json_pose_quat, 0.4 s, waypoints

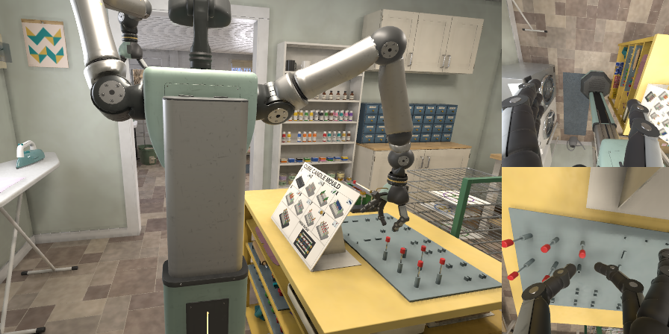R -59 -649 985, 1 -1 -100, 97 22 1, 27, tips 0 -23 145, 23 102 129, 0 22 147, -23 102 129. L 503 223 1438, 0 0 -100, 0 -100 0, 126, tips 0 76 145, 23 -74 147, 0 -74 147, -23 -74 147. Base. Camera -862 49 1432, 94 -23 -26, -23 -97 3
{"right": {"position": [-0.059, -0.649, 0.985], "rotation": [0.006, 0.624, 0.782, 0.002], "gripper": 0.027, "thumb": [0.000, -0.023, 0.145], "index": [0.023, 0.102, 0.129], "middle": [0.000, 0.022, 0.147], "ring": [-0.023, 0.102, 0.129]}, "left": {"position": [0.503, 0.223, 1.438], "rotation": [0.000, -1.000, 0.000, 0.000], "gripper": 0.126, "thumb": [0.000, 0.076, 0.145], "index": [0.023, -0.074, 0.147], "middle": [0.000, -0.074, 0.147], "ring": [-0.023, -0.074, 0.147]}, "base": [0.000, 0.000, 0.000]}

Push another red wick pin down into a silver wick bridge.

{"right": {"position": [-0.063, -0.644, 0.984], "rotation": [0.007, 0.609, 0.793, 0.003], "index": [0.023, 0.101, 0.130]}, "left": {"position": [0.504, 0.222, 1.437], "rotation": [0.000, -1.000, 0.000, 0.001]}}
